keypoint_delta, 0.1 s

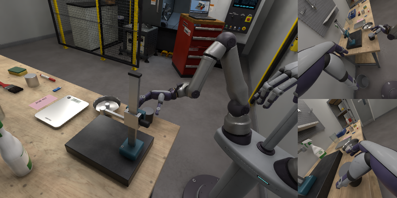R 40 515 625, -52 38 -77, -83 0 56, 106, tips 16 -10 136, 28 112 138, 6 113 138, -17 113 134. L 411 238 375, 0 100 0, 100 0 8, 106, tips 17 12 136, 28 -115 137, 5 -116 138, -18 -116 134. Camera 1496, 6 59 80, 100 -9 0

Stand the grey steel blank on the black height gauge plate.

R499503498501497500501498500t500500500i500500500m500500500r500500500 L500500500
